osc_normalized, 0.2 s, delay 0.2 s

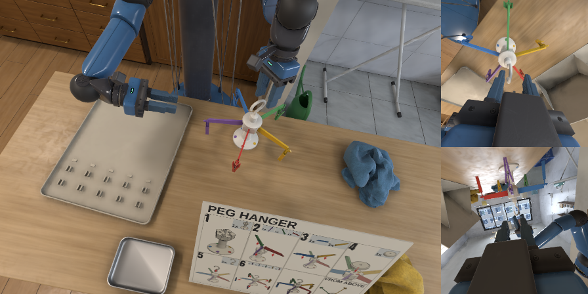R 432 -187 992, 27 95 -17, -96 28 0, 25. L 499 56 1052, 19 -7 -98, 95 25 16, 40. Camera 852 -205 1556, -41 19 -89, 24 97 9

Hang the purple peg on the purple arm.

[0.000, 0.000, 0.000, 0.000, 0.000, 0.000, 0.46, 0.003, 0.255, 0.032, -0.001, -0.042, -0.001, 0.15]
